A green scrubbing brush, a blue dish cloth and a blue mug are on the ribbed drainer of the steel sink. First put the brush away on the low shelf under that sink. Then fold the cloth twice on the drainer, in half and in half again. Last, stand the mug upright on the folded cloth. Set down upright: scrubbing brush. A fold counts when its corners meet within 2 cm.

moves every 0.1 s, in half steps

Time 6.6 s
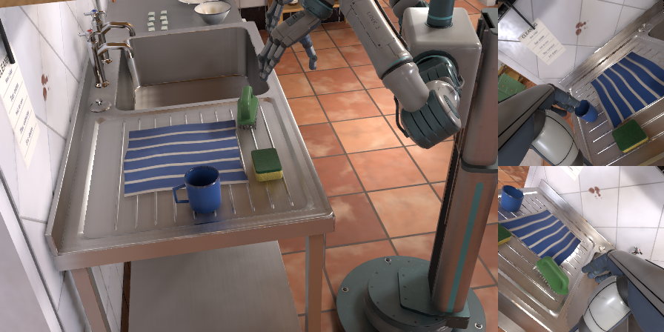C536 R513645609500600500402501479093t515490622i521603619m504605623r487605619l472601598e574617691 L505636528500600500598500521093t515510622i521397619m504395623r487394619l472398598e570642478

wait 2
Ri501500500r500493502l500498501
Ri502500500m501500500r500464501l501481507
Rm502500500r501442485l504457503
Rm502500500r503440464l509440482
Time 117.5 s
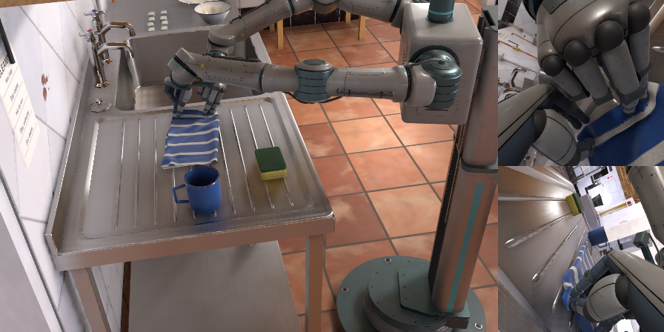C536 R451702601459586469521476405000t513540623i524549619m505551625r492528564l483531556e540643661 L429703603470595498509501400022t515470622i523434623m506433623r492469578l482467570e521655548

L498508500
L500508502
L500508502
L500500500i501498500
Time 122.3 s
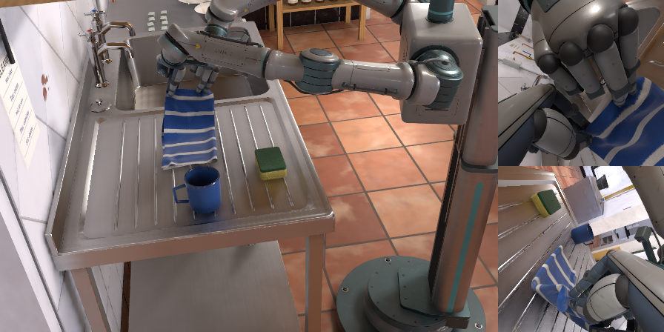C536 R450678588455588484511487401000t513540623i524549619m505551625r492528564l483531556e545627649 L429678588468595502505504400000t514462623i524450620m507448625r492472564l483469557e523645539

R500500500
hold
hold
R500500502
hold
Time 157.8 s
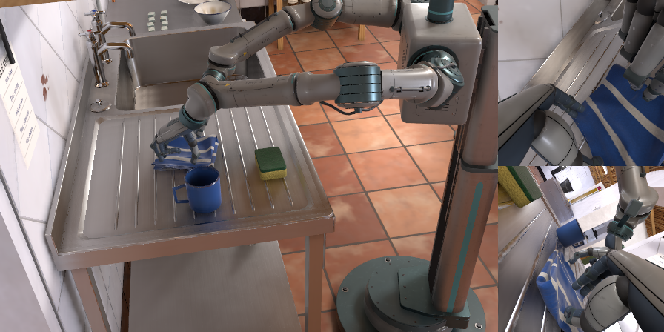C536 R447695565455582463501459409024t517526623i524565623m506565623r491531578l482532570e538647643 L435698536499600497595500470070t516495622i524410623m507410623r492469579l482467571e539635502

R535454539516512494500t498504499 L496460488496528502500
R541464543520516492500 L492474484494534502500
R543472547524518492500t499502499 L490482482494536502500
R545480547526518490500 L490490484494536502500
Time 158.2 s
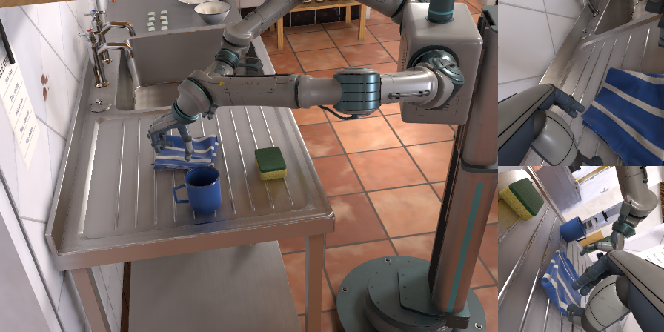C536 R456688576457588482487474404020t515530622i524565623m506565623r491531578l482532570e545626650 L433692533496600494585500447070t515495622i524410623m507410622r492469579l482467571e538637501

R545482547526518490500 L488494486492536502500
R545484545526518490500 L488494486492536502500
R543486545526520488500 L488496486494536502500
R543486545524520488500 L488496486494536502500
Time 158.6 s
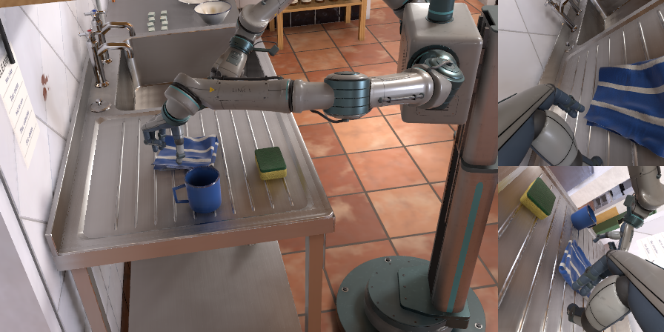C536 R465684587463593505472494404020t515530622i524565623m506565623r491531578l482532570e557609645 L431691530493599490567498426070t515495622i524410623m507410622r492469579l482467571e534642505

R539488541524518488500 L490496486494534504500
R529490532518512490500 L492496490496526504500
R518494520512508494500 L496500494496516502500
R508498508 L498502498
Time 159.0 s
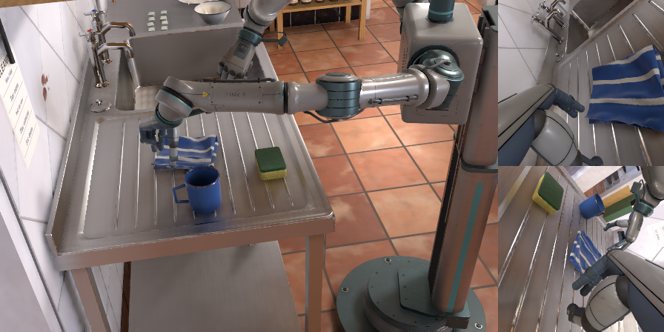C536 R471683594469593518463506407020t515530622i524565623m506565623r491531578l482532570e565602638 L429690528489599489554496416070t515495622i524410623m507410622r492469579l482467571e530645511

R502500502 L498500500500502500500
R500500500
hold
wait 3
L500498498
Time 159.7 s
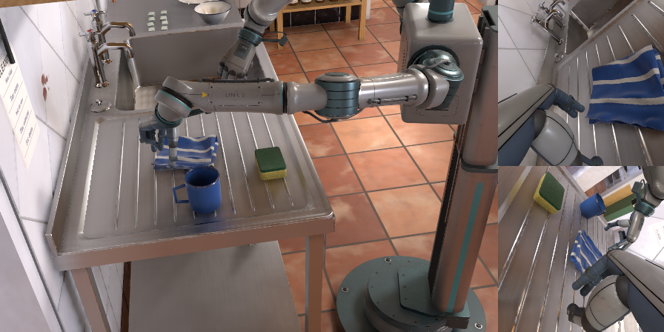C536 R471682594469593518464506407020t515530622i524565623m506565623r491531578l482532570e565602637 L429690528489599489554497416070t515495622i524410623m507410622r492469579l482467571e530645511

hold
hold
hold
L498512508
L494526516498500498500
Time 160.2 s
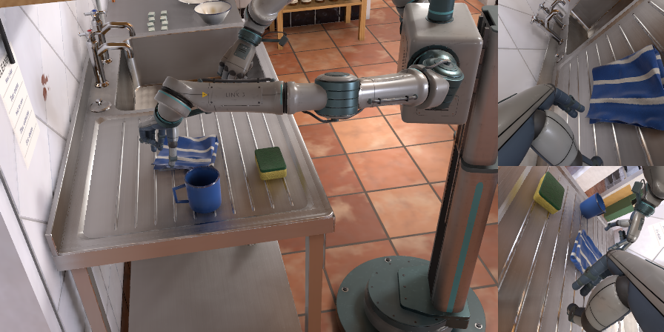C536 R471682594469593518464506407020t515530622i524565623m506565623r491531578l482532570e565602637 L429691528489599489554497416070t515495622i524410623m507410622r492469579l482467571e530645511

L490540522
L490546522498500498500
L494540508
L498528496
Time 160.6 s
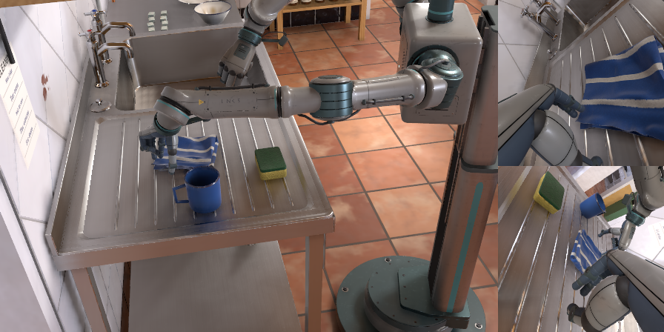C536 R471683594469593518464506407020t515530622i524565623m506565623r491531578l482532570e565602637 L427699532490599487554495416070t515495622i524410623m507410622r492469579l482467571e528649515

L500518490
L502512490
L502508492
L502506494
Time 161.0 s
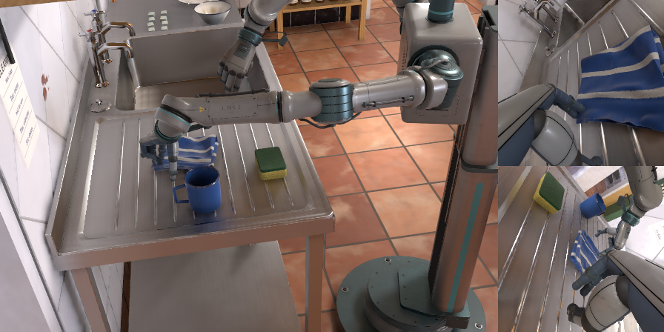C536 R471682594469593518464506407020t515530622i524565623m506565623r491531578l482532570e565602637 L427702530490599488554495416070t515495622i524410623m507410622r492469579l482467571e528650514

hold
hold
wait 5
L500502500
L500504500
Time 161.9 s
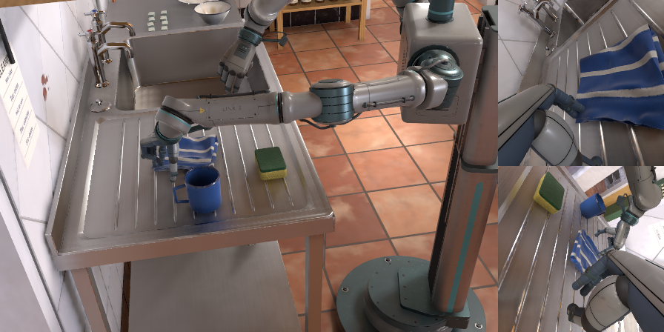C536 R471682594469593518464506407020t515530622i524565623m506565623r491531578l482532570e565602637 L428703529490599488554495416070t515495622i524410623m507410622r492469579l482467571e528650514

L500506500
hold
hold
L500506500
hold
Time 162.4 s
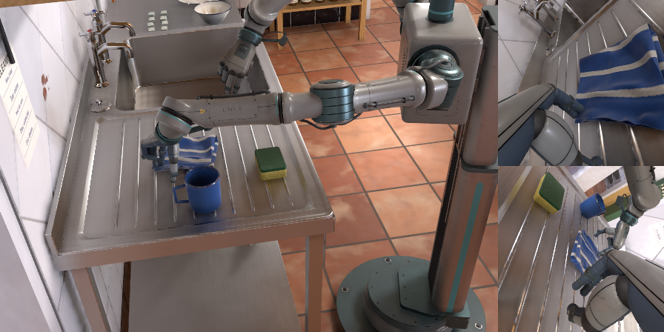C536 R471682594469593518464506407020t515530622i524565623m506565623r491531578l482532570e565602637 L428703530490599488554495416070t515495622i523410623m507410622r492469579l482467571e528650513

hold
hold
hold
hold
hold
hold
hold
hold
Li501500500
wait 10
L498506500i501501500
hold
L500506500
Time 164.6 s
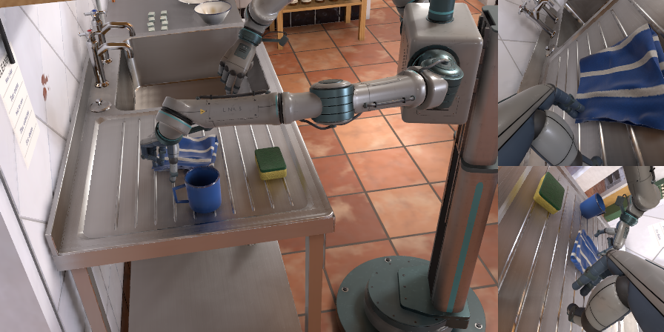C536 R471682594469593518464506407020t515530622i524565623m506565623r491531578l482532570e565602637 L428703530490599488554496416070t515495622i524410623m507410622r492469579l482467571e528651514

hold
hold
L500500500
L500498498
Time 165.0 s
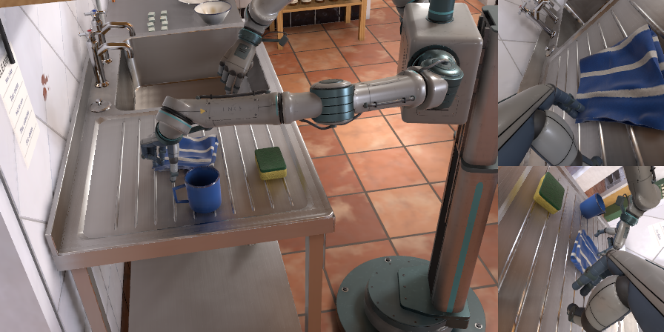C536 R471682594469593518464506407020t515530622i524565623m506565623r491531578l482532570e565602637 L428703530490599488554495416070t515495622i524410623m507410622r492469579l482467571e528650513

L500490498
L500480498
L500466492500500502500
L502456484502500506500i499499500
